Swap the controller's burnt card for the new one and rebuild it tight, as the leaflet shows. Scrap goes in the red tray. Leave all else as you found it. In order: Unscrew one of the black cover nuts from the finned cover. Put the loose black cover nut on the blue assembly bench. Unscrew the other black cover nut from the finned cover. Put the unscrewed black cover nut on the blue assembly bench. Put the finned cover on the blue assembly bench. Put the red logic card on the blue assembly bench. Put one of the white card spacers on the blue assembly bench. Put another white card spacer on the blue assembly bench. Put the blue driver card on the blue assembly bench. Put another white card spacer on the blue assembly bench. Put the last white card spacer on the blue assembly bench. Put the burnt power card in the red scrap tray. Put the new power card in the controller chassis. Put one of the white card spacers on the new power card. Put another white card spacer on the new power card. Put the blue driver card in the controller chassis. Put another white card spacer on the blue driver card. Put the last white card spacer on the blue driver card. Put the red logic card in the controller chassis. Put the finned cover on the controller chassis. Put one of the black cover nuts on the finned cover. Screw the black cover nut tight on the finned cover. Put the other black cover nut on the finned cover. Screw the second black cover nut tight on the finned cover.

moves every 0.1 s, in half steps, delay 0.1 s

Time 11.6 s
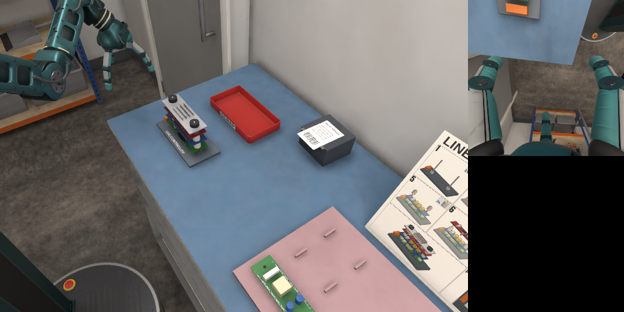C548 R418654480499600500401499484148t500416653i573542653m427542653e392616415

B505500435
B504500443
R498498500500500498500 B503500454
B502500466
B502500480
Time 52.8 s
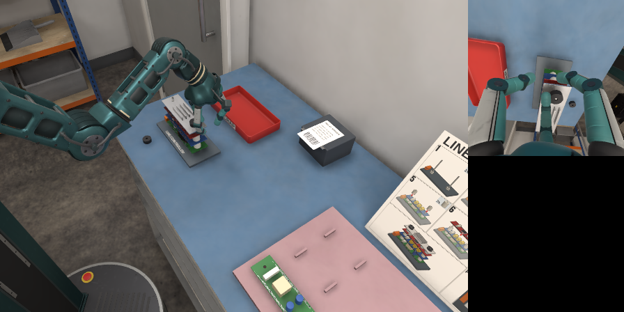C548 R481663431500600500403500478041t500471653i525515653m475514653e420628383

R479500514
R481502500m495503501
R488502490m499501500
R489504483m501500500
R490502478m502499500
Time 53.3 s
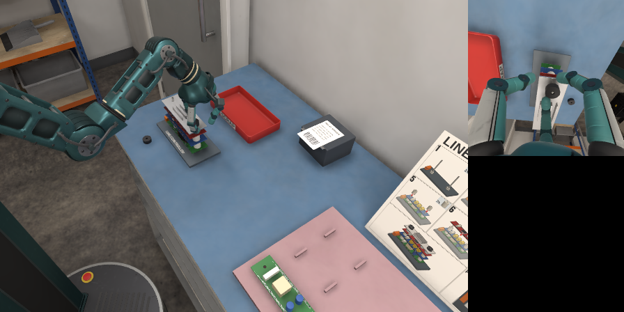C548 R477663432500600500403500478049t500471653i525515653m466520655e418628383

R490502478m504497500
R490502478m506497499
R493502479m507496499
R496502478m508495498
R502502476m510495498
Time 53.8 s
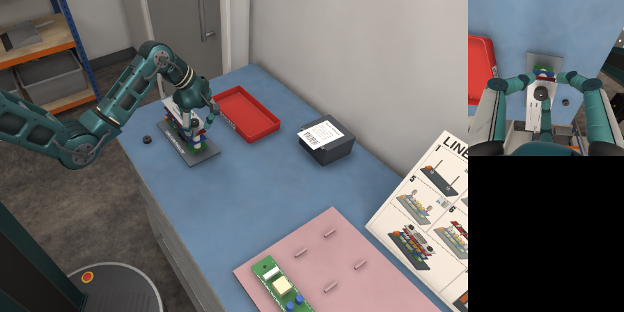C548 R474664427500600501403500477047t500471653i525515653m467519655e415631380

R506502475m511494497
R512502479m511493497
R520502484m511494497
R521500499m507496498
R517500511
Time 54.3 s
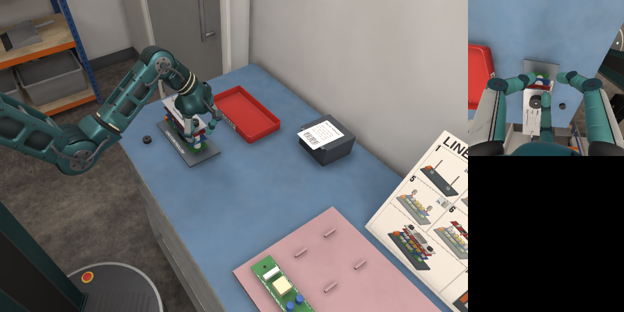C548 R477664422500600500403500477038t500471653i525515653m479512651e415632377

R514498521m500500499
R510500526m496502501
R510502526m493504503
R510504526m489506505
R508506527m486508506
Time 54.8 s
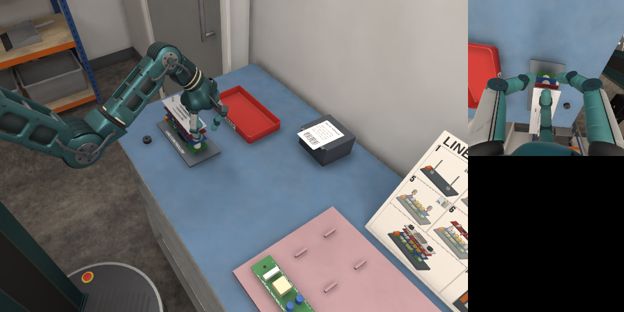C548 R480663426500600500403500477033t500471653i525515653m487508648e418630380

R501506527m484509506
R495506527m482511506
R487508528m481511506
R480508522m481511506
R479502514
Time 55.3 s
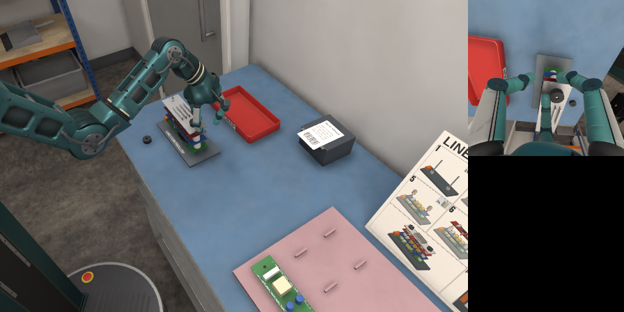C548 R480664433500600500403500478044t500471653i525515653m472516653e420627384

R481500500m493504501
R485502488m497502501
R491504482m499500500
R494502479m501499500
R492502477m504498499
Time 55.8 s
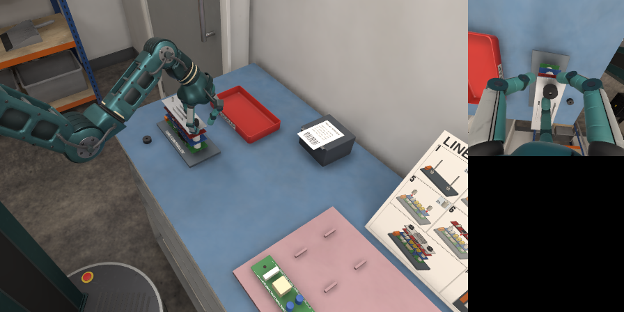C548 R477663431500600501403500478048t500471653i525515653m466520655e417629383

R490502478m505497499
R492502477m507496499
R496502478m508495498
R500502477m510494498
R504502475m511494497
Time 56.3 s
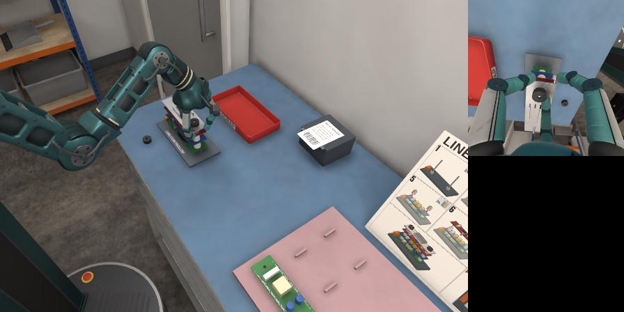C548 R474664426500600500403500477047t500471653i525515653m467519654e415632379

R512502479m512493497
R520500484m511494497
R521500499m507496498
R517500511m502499499
R512500521
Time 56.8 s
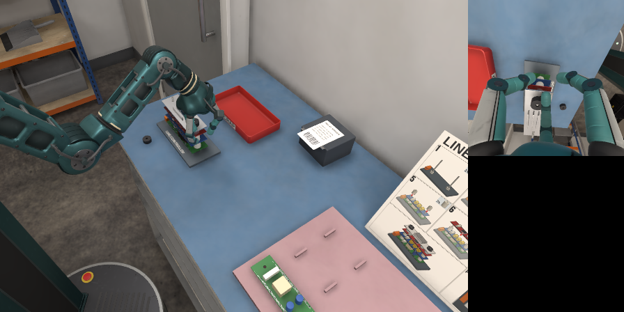C548 R478664422499600500403499477037t500471653i525515653m481511650e416632377

R510500526m496503502
R510502528m492505503
R512504528m488507505
R508506527m485509506
R501506527m483510506
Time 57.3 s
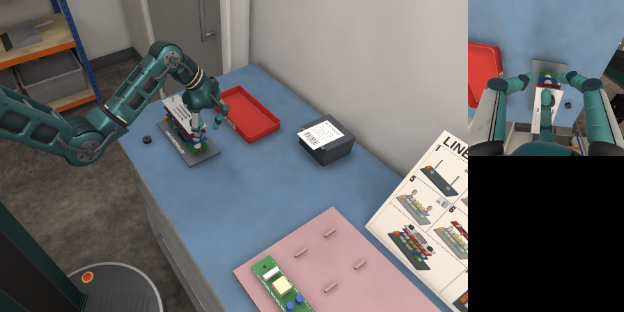C548 R481663427500600500403500478033t500471653i525515653m486508648e419629380

R495506521m481511506
R493508511m481511506
Rm481511506
Rm484509504
hold
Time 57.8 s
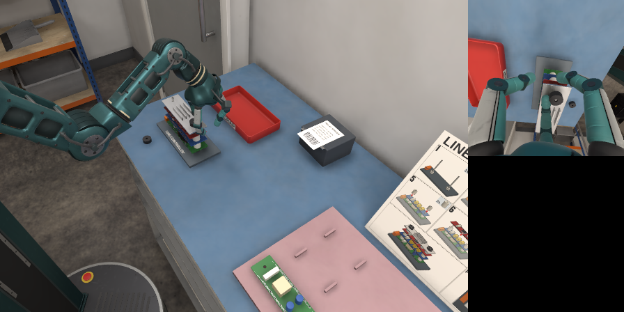C548 R482664431500600500402500478046t500471653i525515653m470518654e420628383

R491502505m495503501
R489502517m499501500
R486502520m502499500
R484502514m503498500
R484502502m504497499
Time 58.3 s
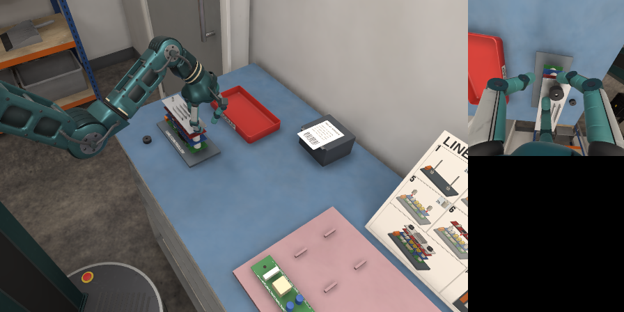C548 R479664434500600500403500477047t500471653i525515653m467519654e419627384

R487502488m504497499
R491502480m504497499
R494500477m504497499
R494500479m504498499
R492502477m507496498
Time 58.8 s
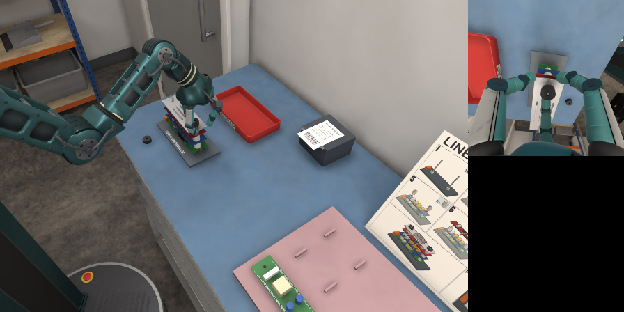C548 R476664430500600501403500478046t500471653i525515653m469518654e417630382

R493502475m509495498
R496502472m510494497
R502502471m511494497
R508500476m512493497
R515500482m511493497
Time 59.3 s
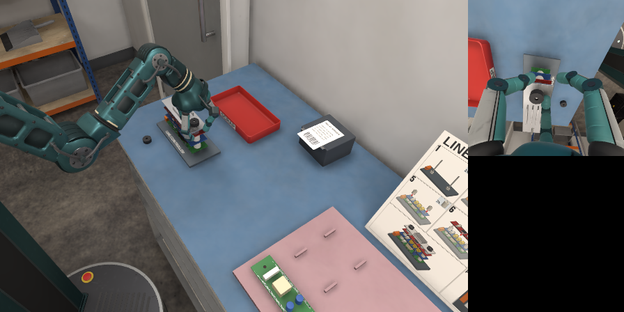C548 R474664425500600500403500477044t500471653i525515653m472516653e415632378

R521500486m509495497
R520500497
R517500511m501499499
R511500519m496502502
R510500526m492505503
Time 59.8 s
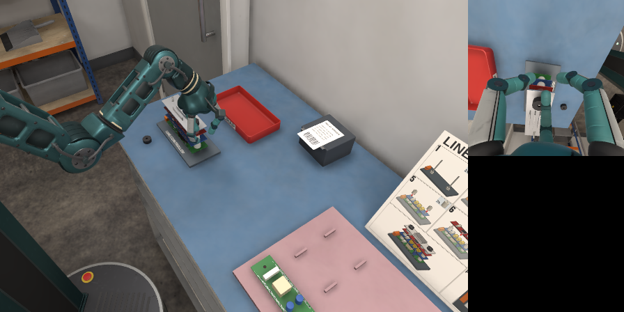C548 R478664423500600500403500477034t500471653i525515653m485509649e417631378

R510502528m489507504
R510504528m485508505
R506508528m483510506
R500508530m481511507
R493508528m480512507
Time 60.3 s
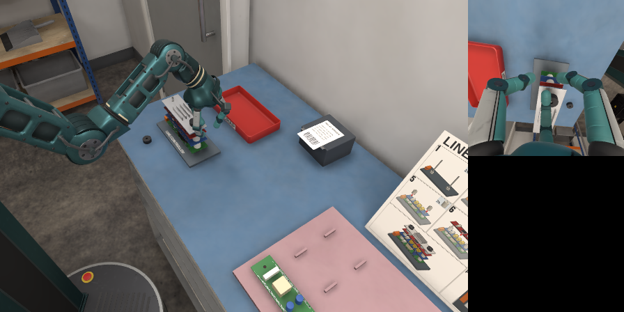C548 R482663429500600501403500478035t500471653i525515653m484509649e420629381

R485508524m480511506
R481504519m487508502
R481502513m493504501
R483502500m497502500
R486502490m499500500
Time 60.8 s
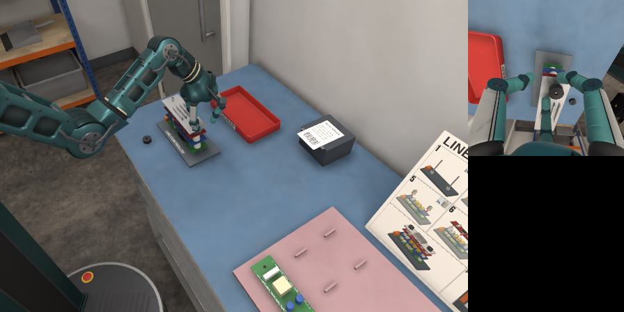C548 R478663434500600500403500478048t500471653i525515653m466520655e419628384

R489504483m502499500
R493502479m503498500
R492502477m505497499
R490502478m506497499
R493502479m507496498
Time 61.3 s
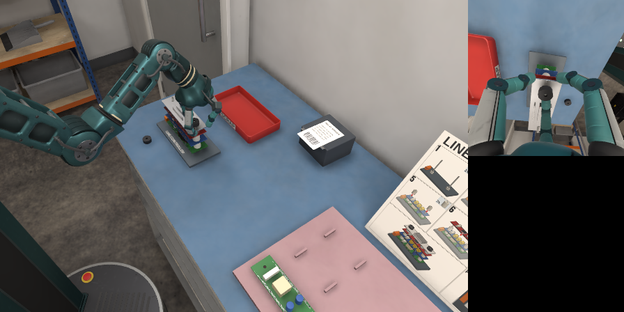C548 R475664429500600500403500477047t500471653i525515653m468519654e417630381

R497502480m508495498
R503502478m509495498
R507500478m510494498
R515500482m510494498
R519500487m506496498
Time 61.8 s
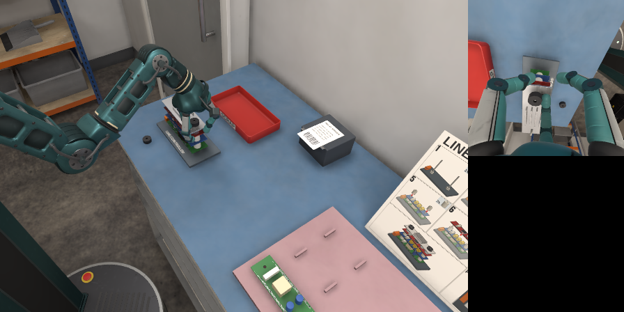C548 R475664424500600500403500477041t500471653i525515653m476514652e415632377

R518500498
R515500512m501500499
R512498521m498501501
R510500526m494503502
R510504528m491505503
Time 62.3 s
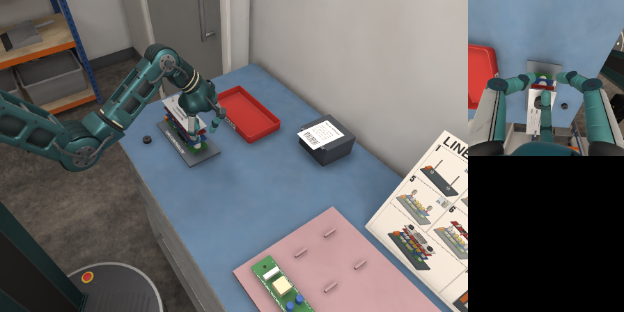C548 R479663424500600500403500477034t500471653i525515653m485509649e417631378

R510506528m487507505
R505508526m485509506
R499508526m482510506
R492508526m481511506
R484508527m481511506
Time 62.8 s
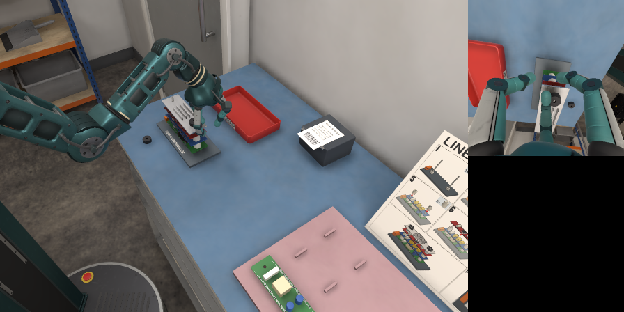C548 R482663430500600501402500478036t500471653i525515653m482511650e420628382

R481504519m486508503
R481500513
R483502500m496502501
R488502490m499500500
R489502483m501499500
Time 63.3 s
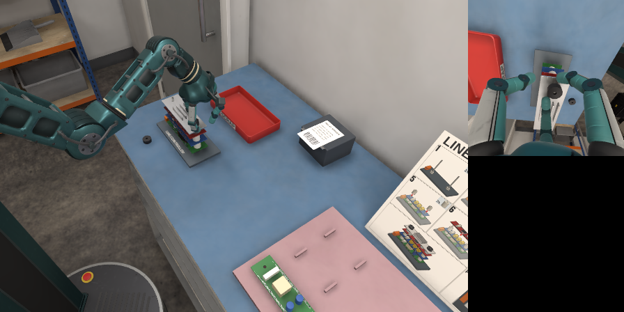C548 R478664433500600500403500478048t500471653i525515653m467519654e418628384

R493502479m503498500
R487502488m505497500
R479502501m505497499
R479498512m505497499
R488494519m504498499
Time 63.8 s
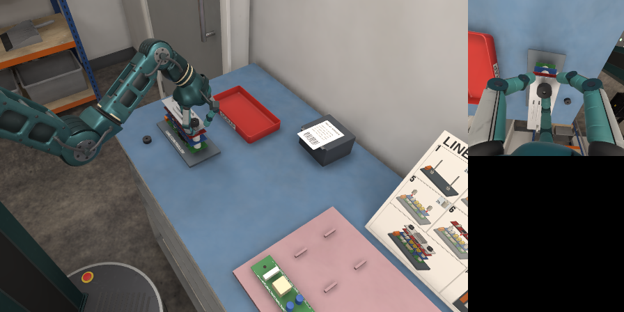C548 R474664431500600500403500478044t500471653i525515653m472516654e416630381

R496492518m503498499
hold
hold
hold
Rt500503500i498499500m502499500
R500502500t500508500i493496500m507496500
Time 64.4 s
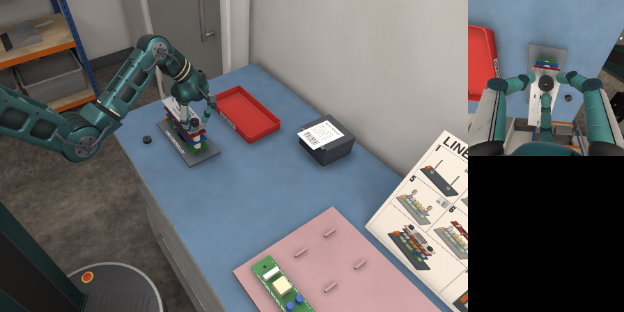C548 R473663433500600500403500478041t500471653i525515653m476514652e416630383

Rt500513500i489494500m510494500
Rt500511500i489494500m510494500
Rt500504498i495497498m504497498
R500500500500496500500t500506496i491495494m507496495
R500500500500482500500t500509494i488493492m510494493
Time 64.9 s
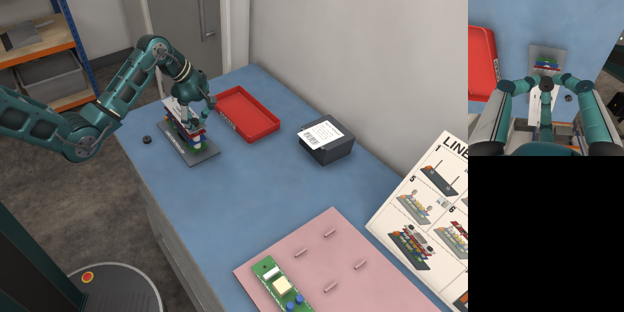C548 R473663433500600500403500477024t500480653i518511654m484509653e416630383

R500500500500468500500t500507497i491494495m507496497
R500500500500460500500m506497497
R500500500500460500500
R500498500502474499500
R500496500
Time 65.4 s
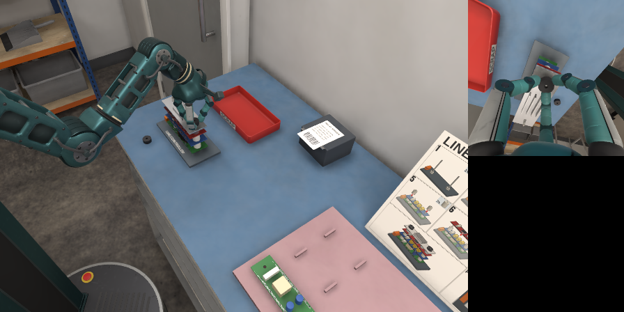C548 R473663433500600499414500449023t500480652i518510652m484509651e416631381

R500494500
R500494500
R500496500
hold
hold
R500476500
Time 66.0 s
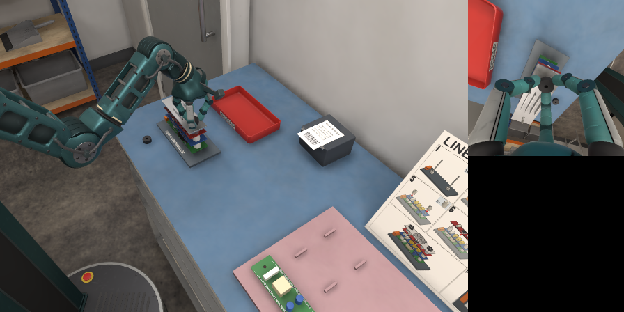C548 R473662433500600500414500448023t500480652i518510652m484509651e416631380

R492454496
R458456483
R420478467498498501500
R400508459498496501500
R400536459t500508496i489493494m508495496
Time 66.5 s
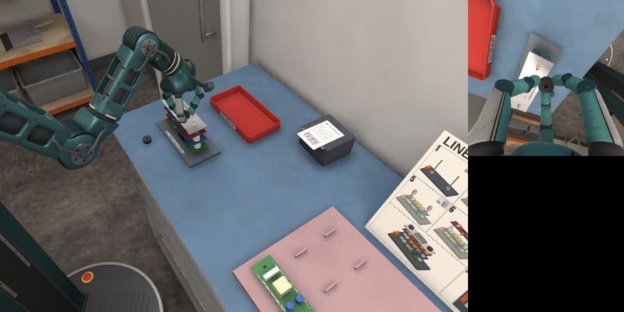C548 R464654430501600500415501448023t500480652i518510652m484509651e412633379

R425572470499496503500t500509496i488492494m509494496
R453602483t500508496i490493494m508495496
R475616490501496502500t500507497i491494496m507496497
R487614494i491494496
R492596496500498500500t500508497i490493495m508495496
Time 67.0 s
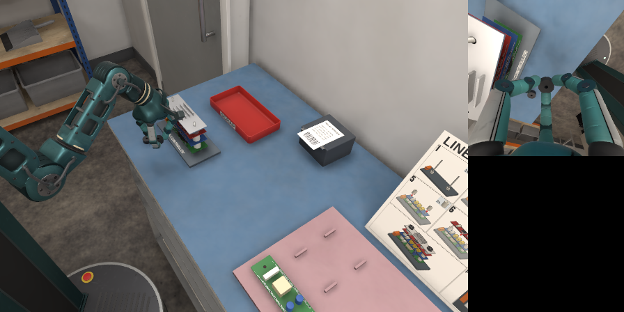C548 R447674423500600500417500445022t500481652i518510652m484509651e397640364

R496574499t500509496i488492494m509494495
R500548500i487492493m510494495
R500528500i487492493
R500512500t500508497i490493495m508495497
R500504500t500506497i492494496m506496497
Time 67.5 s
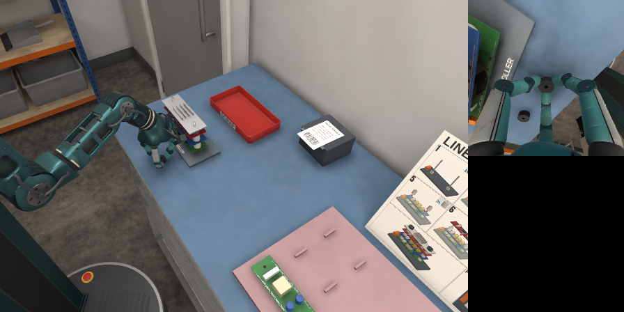C548 R446692423500600500417500444022t500481652i518510652m484509651e394641360

Rt500507497i491493495m508495496
Rt500508497i489493495m509494496
Rt500507497i491494496m507496496
Rt500502499i497498499m502498499
R500502500t500499500i501500500m499500500
Rt500498500i501501500m499501500
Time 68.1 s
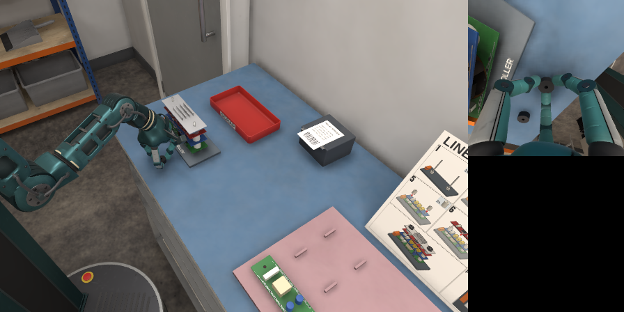C548 R446692423500600500417500444023t500480652i518510652m483510651e394641360

Rt500498500i502501500m498501500
Rt500497500i502501500m498501500
R500498500t500493500i506503500m494504500
R499478498t500485501i513507501m487508501
R500450500t500481501i517510501m483510501
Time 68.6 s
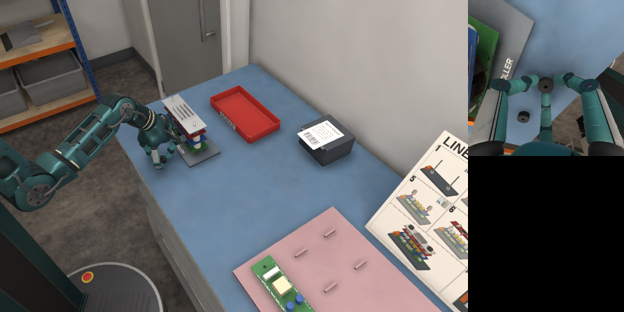C548 R446692423500600500417500444033t500475651i522512651m479512651e394641360

R501426502500508500500t500487501i511507501m488507501
R503408503500518500500t500494500
R504394505500526500500t500499500
R504384505498532501500
R504382505498534501500
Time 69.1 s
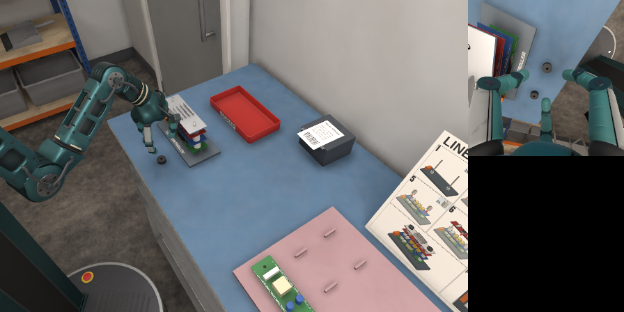C548 R447668424501600501410501457064t500459652i535520653m465520653e397640365

R505384509499536503500
R509400512499536503500
R513418519498536501500
R518444527498534501500
R525466534500534500500
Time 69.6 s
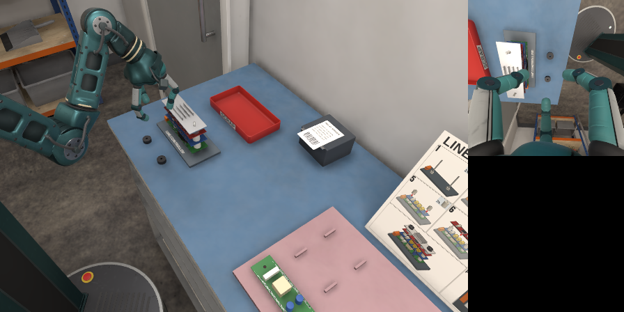C548 R449642427500600501401500488064t500459652i535520653m465520653e407633383

R528490537500534500500
R529510539498536501500
R530526542500536500500
R534540547500534500500
R537554550500534500500
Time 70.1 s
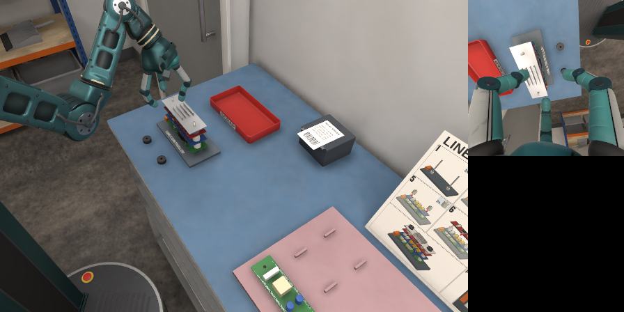C548 R457644438500600500402500521064t500459652i535520653m465520653e412625394

R538562552501532497500
R530554542501526497500
R521538529502516499500
R512524517502510499500
R507514508
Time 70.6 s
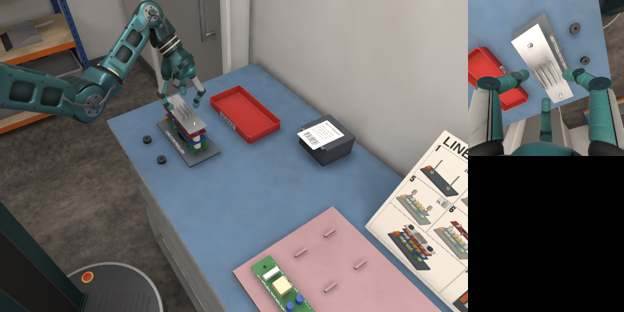C548 R465657448500600500410500543064t500459652i535520653m465520653e417618401

hold
hold
hold
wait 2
R500514500
R500528500500502500500
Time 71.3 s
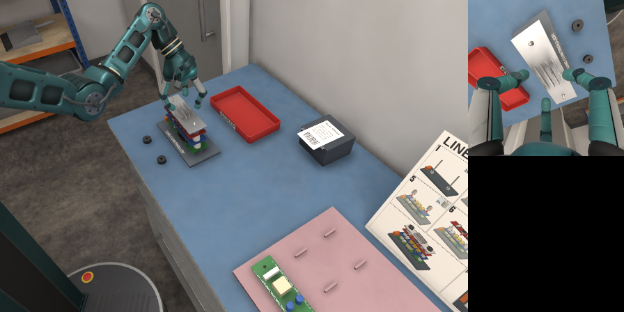C548 R465658449500600500410500544064t500459652i535520653m465520653e417617402

R499530498
R500522500
R500512500
hold
hold
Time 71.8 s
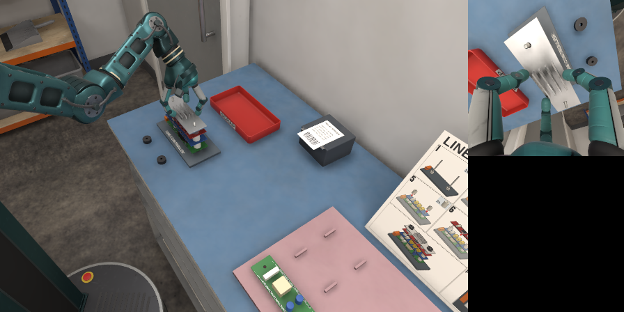C548 R465664449500600500410500544064t500459652i535520653m465520653e417618401

R500502500t500503500i497499500m503499500
Rt500508500i493496500m507496500
Rt500512500i489494500m510494500
Rt500512500i500500499m511494500
Rt500501500i497498499m501499500
Rt500503498i490494496m506497497
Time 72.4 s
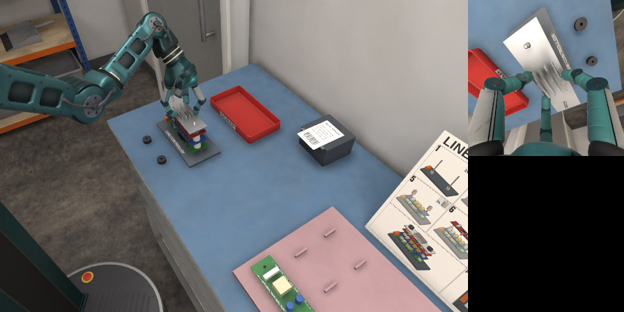C548 R465664449500600500410500544052t500468653i534520654m472516653e417618401

Rt500507496i482490495m511494495
Rt500511495i479488492m514492493
R500492500
R500482500t500509497m512493495
R500462500
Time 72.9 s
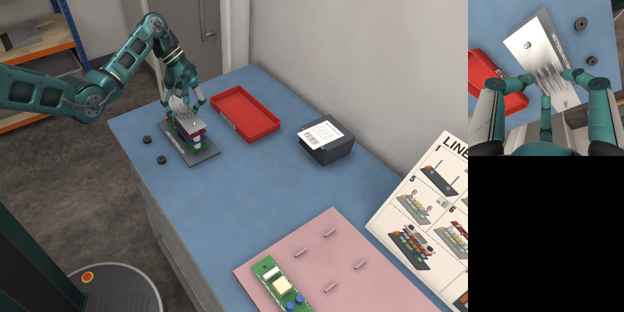C548 R465664449500600500410500544047t500472650i535520653m476514650e417618401

R499448498t500507498
R499446498
R500456500
R500474500
hold
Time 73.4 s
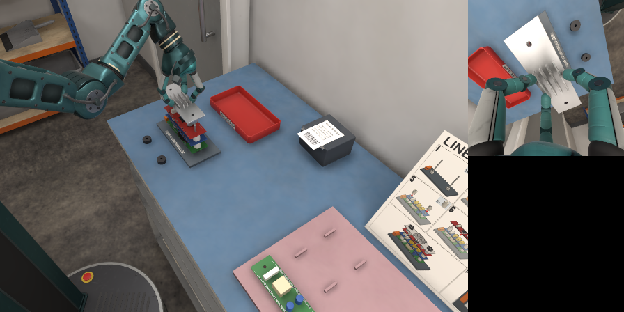C548 R465653449500600500410500544045t500474650i535520653m478513650e418616403

hold
hold
R506498475500490500500
R513500447498482501500
R518508421498474501500
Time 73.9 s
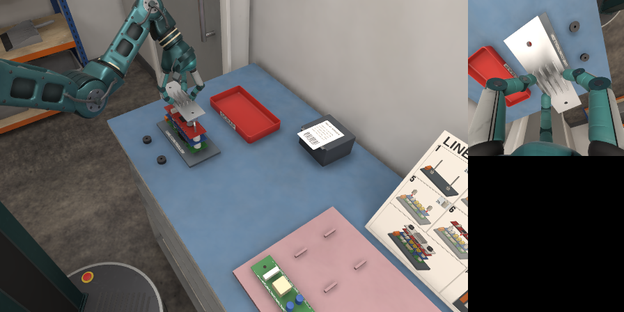C548 R466651447500600500409500542045t500474650i535520653m478513650e418617402

R521516410498468501500
R523528405498468501500
R522542407498470501500
R521560412497472499500
R520576414496474499500
